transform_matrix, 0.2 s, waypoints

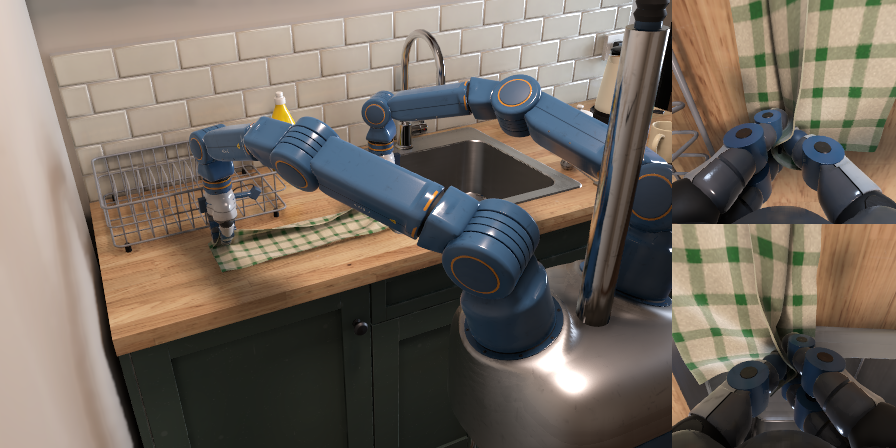R 596 72 946, 2 0 -100, 100 0 2, 0, tips 0 -4 116, 18 7 119, -19 5 118. L 589 462 943, 4 0 -100, -100 0 -4, 0, tips 0 5 116, 18 -5 118, -16 -8 120. Camera -603 672 1604, 81 -33 -48, -39 -92 -5
right matrix: 0.002 1.000 0.019 0.596 1.000 -0.002 0.000 0.072 0.000 0.019 -1.000 0.946; gripper: 0.000; thumb: 0.000 -0.004 0.116; index: 0.018 0.007 0.119; middle: -0.019 0.005 0.118
left matrix: 0.001 -0.999 0.037 0.589 -1.000 -0.001 0.003 0.462 -0.003 -0.037 -0.999 0.943; gripper: 0.000; thumb: 0.000 0.005 0.116; index: 0.018 -0.005 0.118; middle: -0.016 -0.008 0.120

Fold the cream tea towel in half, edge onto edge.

right matrix: 0.002 1.000 0.020 0.597 1.000 -0.002 0.000 0.072 0.000 0.020 -1.000 0.946; thumb: 0.000 0.010 0.104; index: 0.016 -0.007 0.111; middle: -0.015 -0.006 0.112
left matrix: 0.001 -0.999 0.038 0.589 -1.000 -0.001 0.003 0.462 -0.003 -0.038 -0.999 0.943; thumb: 0.000 -0.010 0.104; index: 0.016 0.005 0.112; middle: -0.015 0.006 0.112
